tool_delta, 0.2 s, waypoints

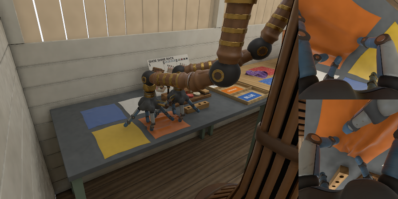R 169 615 1072, 1 100 0, -22 0 97, 76, tips 0 -48 179, 146 0 157, 0 47 179, -143 0 161. L -6 615 979, 0 100 -1, 23 -1 -97, 72, tips 0 48 178, 142 0 162, 0 -43 178, -141 0 162. Base. Camera 640, -1 42 91, 100 1 0

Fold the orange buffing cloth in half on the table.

R500500502500500500501t500500500i500500500m500501500r496500497 L500500502500500500504t500500500i505500496m500497501r495500496 B500500500
